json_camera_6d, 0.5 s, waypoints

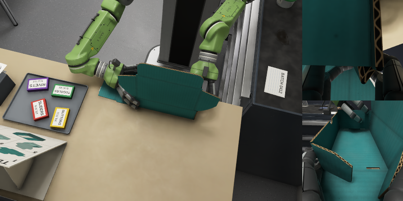R -27 -55 949, 93 34 13, -24 84 -49, 126, tips 18 -68 148, 18 88 137, -18 85 140, -18 -70 148. L 155 14 882, -21 96 17, 97 23 -9, 9, tips 18 14 143, 18 -10 141, -18 -5 138, -18 13 142. Base. Camera 841, 2 -47 -88
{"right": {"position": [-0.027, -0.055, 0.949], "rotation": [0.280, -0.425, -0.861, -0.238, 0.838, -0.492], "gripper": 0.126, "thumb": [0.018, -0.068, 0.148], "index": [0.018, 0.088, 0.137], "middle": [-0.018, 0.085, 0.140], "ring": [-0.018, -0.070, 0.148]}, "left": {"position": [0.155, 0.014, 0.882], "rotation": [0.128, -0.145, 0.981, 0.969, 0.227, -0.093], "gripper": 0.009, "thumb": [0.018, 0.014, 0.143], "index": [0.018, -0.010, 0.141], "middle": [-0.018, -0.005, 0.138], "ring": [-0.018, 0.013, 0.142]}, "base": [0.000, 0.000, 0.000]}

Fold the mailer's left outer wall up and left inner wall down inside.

{"right": {"position": [-0.027, -0.056, 0.950], "rotation": [0.283, -0.429, -0.858, -0.234, 0.836, -0.496], "gripper": 0.125, "thumb": [0.018, -0.067, 0.148], "index": [0.018, 0.081, 0.142], "middle": [-0.018, 0.076, 0.145], "ring": [-0.017, -0.057, 0.151]}, "left": {"position": [0.158, 0.023, 0.897], "rotation": [0.128, -0.156, 0.979, 0.970, 0.226, -0.091], "gripper": 0.000, "thumb": [0.018, 0.002, 0.137], "index": [0.018, 0.007, 0.132], "middle": [-0.018, 0.012, 0.127], "ring": [-0.018, -0.007, 0.133]}, "base": [0.000, 0.000, 0.000]}
